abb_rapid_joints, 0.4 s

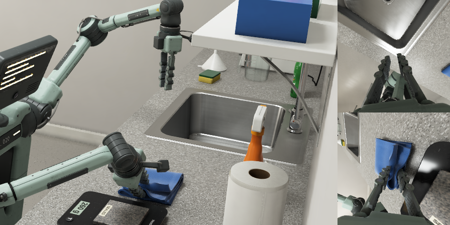R joints 108 49 -89 94 -46 71 -135, 549 -69 945, 0 70 -71, 0 -71 -70, 24. L joints -17 130 42 81 -53 111 -115, 460 388 1069, 0 0 -100, 71 -70 0, 22. Torso joints 202. Camera 929 -1228 1623, -25 90 -36, 95 30 7
T_ROB_R: MoveAbsJ [108.0,49.4,-89.1,94.3,-46.0,70.6,-135.3], vmax, fine, tool0;
T_ROB_R: g_MoveTo 23.9;
T_ROB_L: MoveAbsJ [-16.9,129.8,41.9,81.4,-52.7,111.4,-115.5], vmax, fine, tool0;
T_ROB_L: g_MoveTo 21.6;
Set_torso [201.6];

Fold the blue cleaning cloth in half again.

T_ROB_R: MoveAbsJ [108.3,49.9,-88.7,93.9,-45.6,71.8,-135.5], vmax, fine, tool0;
T_ROB_R: g_MoveTo 24.2;
